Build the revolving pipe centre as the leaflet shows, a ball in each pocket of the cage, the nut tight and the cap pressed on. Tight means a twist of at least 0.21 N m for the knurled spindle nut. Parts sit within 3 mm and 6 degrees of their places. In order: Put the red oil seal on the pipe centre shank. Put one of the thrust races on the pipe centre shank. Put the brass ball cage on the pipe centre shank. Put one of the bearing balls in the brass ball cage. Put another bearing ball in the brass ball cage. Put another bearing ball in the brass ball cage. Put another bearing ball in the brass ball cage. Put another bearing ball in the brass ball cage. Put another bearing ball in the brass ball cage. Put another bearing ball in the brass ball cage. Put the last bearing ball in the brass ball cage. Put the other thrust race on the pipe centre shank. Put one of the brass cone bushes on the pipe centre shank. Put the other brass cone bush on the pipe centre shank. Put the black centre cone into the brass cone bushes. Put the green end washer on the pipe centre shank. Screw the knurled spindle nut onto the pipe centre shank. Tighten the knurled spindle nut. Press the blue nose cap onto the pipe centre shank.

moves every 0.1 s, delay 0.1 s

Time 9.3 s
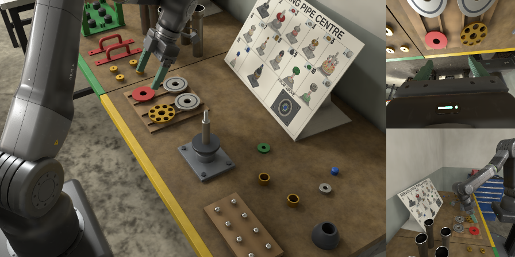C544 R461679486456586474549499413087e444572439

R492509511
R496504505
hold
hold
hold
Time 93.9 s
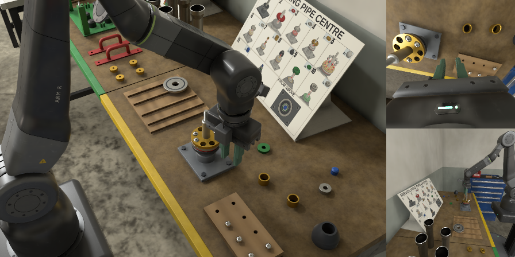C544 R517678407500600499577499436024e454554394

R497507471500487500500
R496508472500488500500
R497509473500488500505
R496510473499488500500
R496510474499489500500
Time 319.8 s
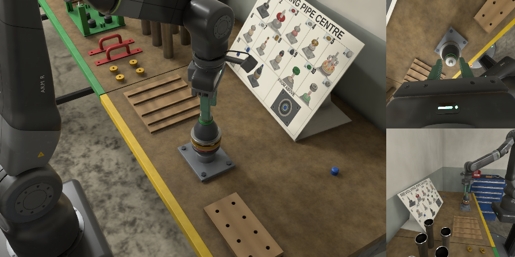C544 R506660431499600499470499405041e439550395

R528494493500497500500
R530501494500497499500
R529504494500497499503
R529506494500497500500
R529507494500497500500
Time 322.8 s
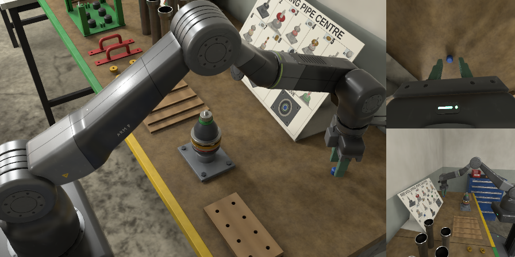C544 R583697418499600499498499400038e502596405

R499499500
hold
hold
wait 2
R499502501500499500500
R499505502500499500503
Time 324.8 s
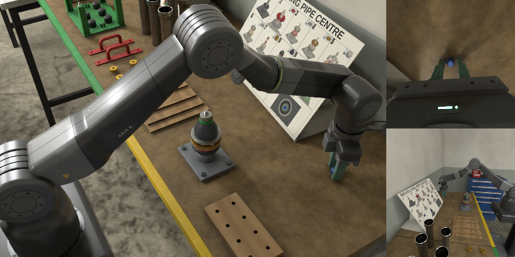C544 R583702419499600499498499400030e503599406

R500500499500500500495
R501500499500500500478
hold
hold
hold
hold
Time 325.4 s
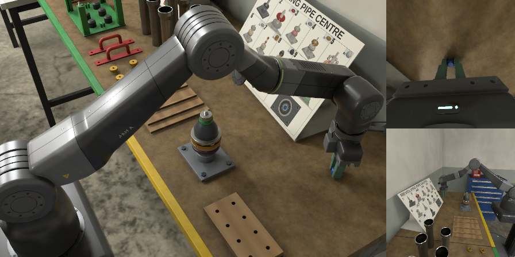C544 R584702419499600499498499400017e503599406

hold
R499492500
R498484500
R496477500
R494473501
R490472502
R484475502
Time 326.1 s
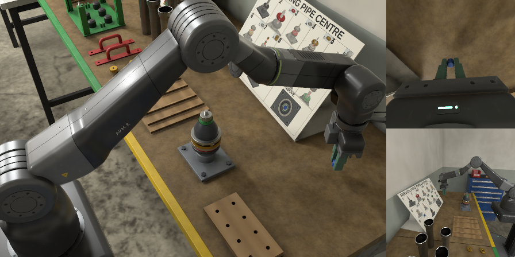C544 R583693419499600499498499400017e500594405

R479477503
R476478504
R474480504
R474481504
R474481505
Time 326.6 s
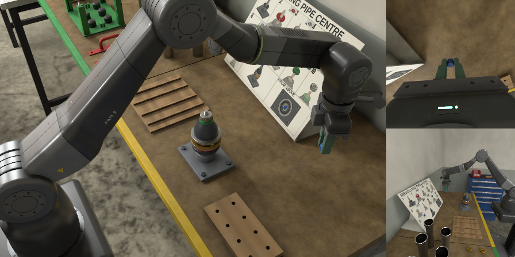C544 R571681420499600499498499400017e490581404

R474482504
R473483504
R472483505
R472483505
R472484505
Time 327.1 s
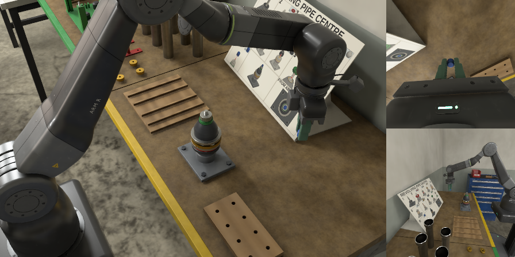C544 R557672423499600499498499400017e477570403

R472485505
R472485504
R472485505
R472485506
R472485505
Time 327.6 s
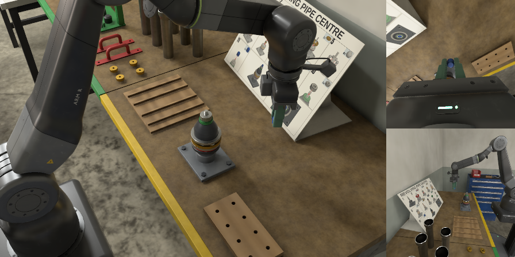C544 R542663425499600499498499400017e464560401

R472486504
R471487504
R469489505
R469491505
R470493505
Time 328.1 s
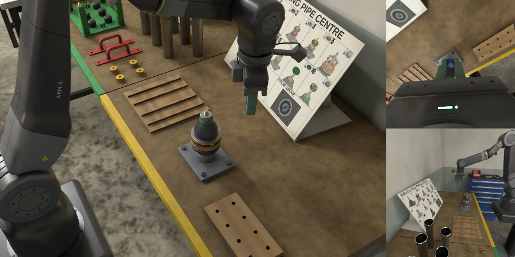C544 R525656428499600499498499400017e448553397

R469496505
R468499505
R468501506
R471502505
R480505503
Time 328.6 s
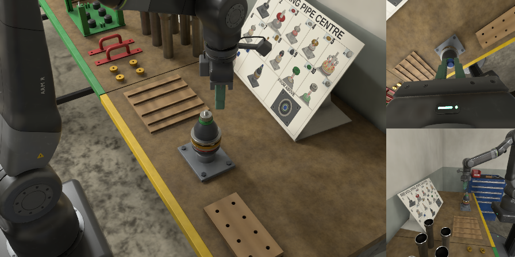C544 R508655431499600499498499400017e437549393

R489508502
R496508501
R498506499
R499504499
R499502499
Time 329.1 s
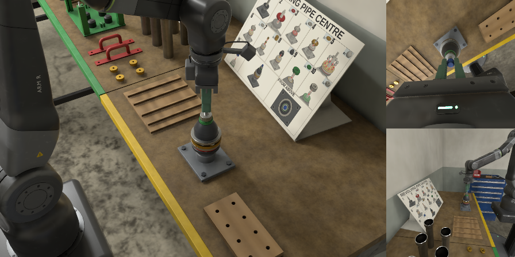C544 R503659432499600499498499400017e437549393

hold
hold
hold
R501500501
R501501502
hold
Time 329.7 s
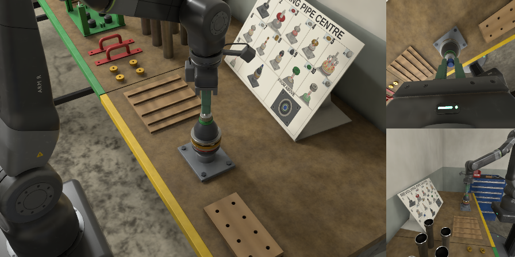C544 R503659432499600499498499400017e437549394

R500501500
hold
hold
hold
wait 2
R498500499
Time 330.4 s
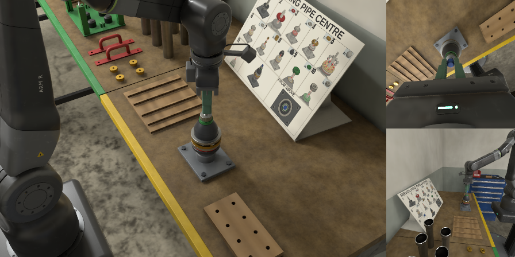C544 R504660432499600499498499400017e438549394

hold
R499500500
R500501500
hold
hold
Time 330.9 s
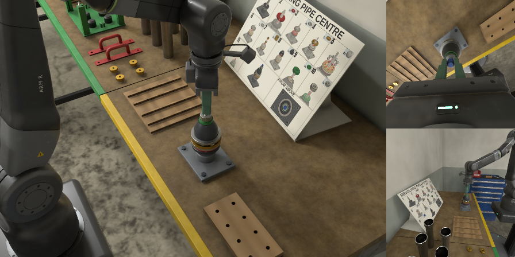C544 R504660432499600499498499400017e438549394

R499501499
hold
R500501499
R500501499
hold
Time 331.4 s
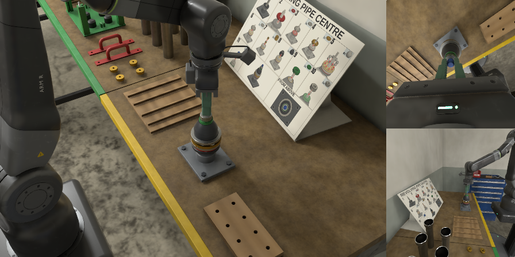C544 R504661432499600499498499400017e438549394

R499501500
hold
R500501500
hold
R500501500
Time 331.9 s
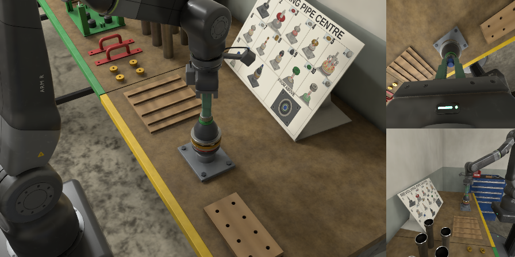C544 R504662432499600499498499400017e438549395

hold
R499501500
hold
R499501500
R499502500
R499503500
R500500500
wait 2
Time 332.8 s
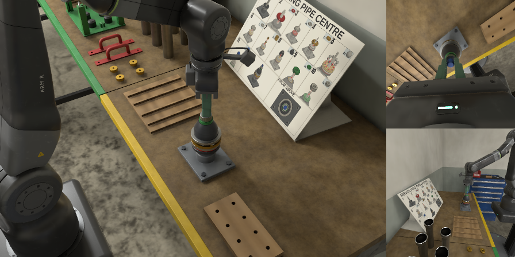C544 R504662432499600499498499400017e439550395

hold
R499500500
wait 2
R500503499
R499506499
R499507499
R500508500
hold
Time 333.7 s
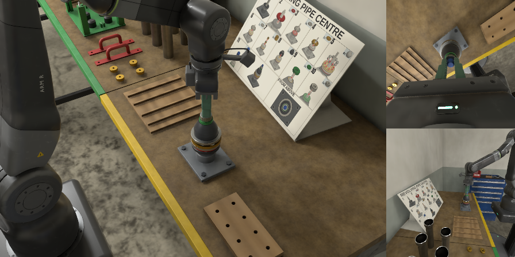C544 R504662432499600499499499400017e439549395

R499509500
hold
hold
hold
R500510500
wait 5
R499508500
R499506500
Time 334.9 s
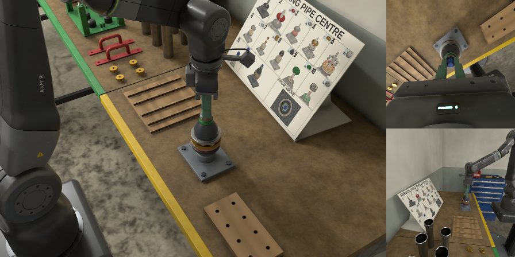C544 R504663432500600499498499400017e439550395

R499505499
R499504499
hold
hold
hold
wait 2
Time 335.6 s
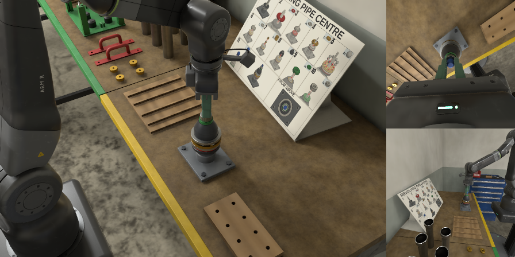C544 R504663432499600499498499400017e439550395

R499501499
R499499499
hold
R499498499
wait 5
R499499499500500500518
R499500499
hold
hold
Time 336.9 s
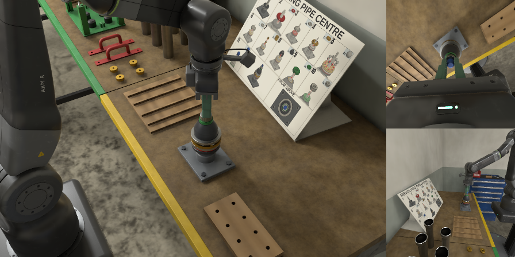C544 R504663432499600499498499400017e439550395

hold
hold
hold
R499494500500500500504
R499486500500500500513
R498479500
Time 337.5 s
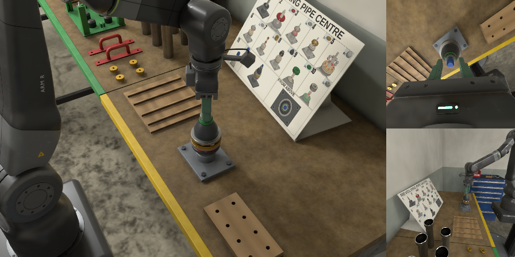C544 R503662432499600499498499400039e438549395

R497474499500500500516
R496473498500498500500
R495473497500497500519
R491475494500495500500
R487477492500493500513
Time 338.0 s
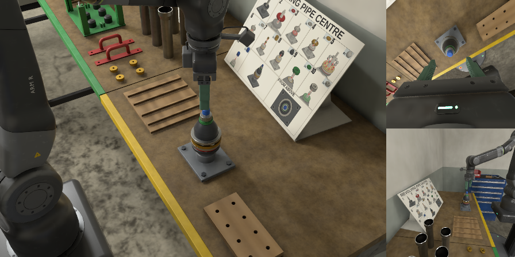C544 R501647431499600499502499400083e430547387

R484480491500492500500
R481484491500492500509
R479486489500491500500
R479487488500491500505
R483491490500493501500
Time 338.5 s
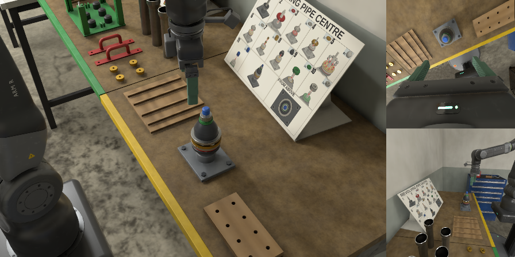C544 R493638426500600499516499401105e421545379

R488495494500495501500
R494497497
hold
hold
hold
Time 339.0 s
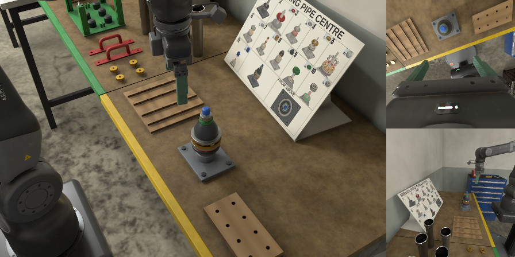C544 R487635423499600499524500403110e416545374

hold
R499500500
hold
hold
hold
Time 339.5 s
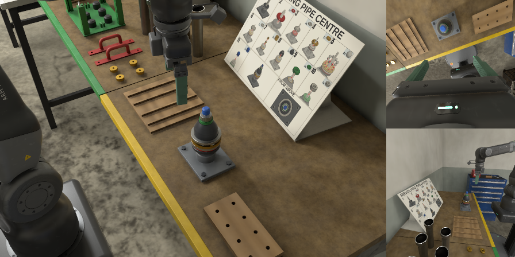C544 R487635423499600499524500403110e416545374

hold
hold
hold
hold
hold
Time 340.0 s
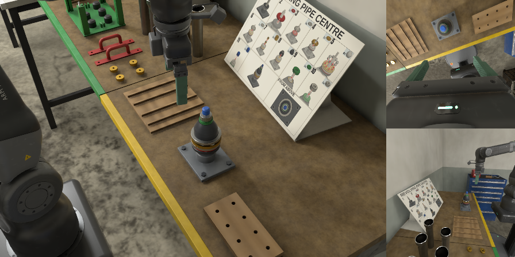C544 R487635423499600499524500403110e416545374

done
